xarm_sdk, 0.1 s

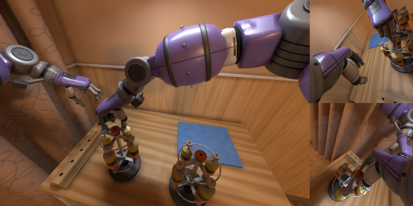R 386 136 239, 0 0 -100, 4 100 0, 21, tips 14 22 125, 17 72 126, 7 44 70, -10 41 63. L 514 276 262, 13 -10 -99, -36 92 -14, 39, tips 15 -20 124, 24 -74 125, 7 -74 125, -10 -40 66. Base. Camera 119 0 529, 82 0 -57, 0 -100 0
right.set_servo_cartesian([386.5, 136.5, 239.1, 179.9, -0.1, 177.9])
right.set_gripper_position(188)
right.move_thumb(13.6, 21.8, 124.7)
right.move_index(16.8, 71.7, 125.5)
right.move_middle(6.5, 44.4, 69.8)
right.move_ring(-10.0, 41.2, 62.8)
left.set_servo_cartesian([513.5, 276.1, 261.8, -172.1, 4.7, -157.9])
left.set_gripper_position(342)
left.move_thumb(15.0, -20.0, 123.9)
left.move_index(23.6, -73.7, 125.0)
left.move_middle(6.7, -73.5, 124.9)
left.move_ring(-9.8, -40.5, 65.6)
base.move(0.0, 0.0, 0.0)

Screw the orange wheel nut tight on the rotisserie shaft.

right.set_servo_cartesian([386.6, 136.4, 238.9, 179.9, -0.1, 177.9])
right.set_gripper_position(124)
right.move_thumb(-2.5, 28.0, 124.8)
right.move_index(31.7, 66.1, 125.6)
right.move_middle(6.5, 44.4, 69.9)
right.move_ring(-9.9, 41.2, 62.9)
left.set_servo_cartesian([513.8, 276.0, 261.5, -172.1, 4.7, -158.0])
left.set_gripper_position(344)
left.move_thumb(15.1, -19.9, 123.9)
left.move_index(23.5, -72.9, 125.0)
left.move_ring(-9.9, -40.4, 65.4)
base.move(0.1, 0.1, 0.0)
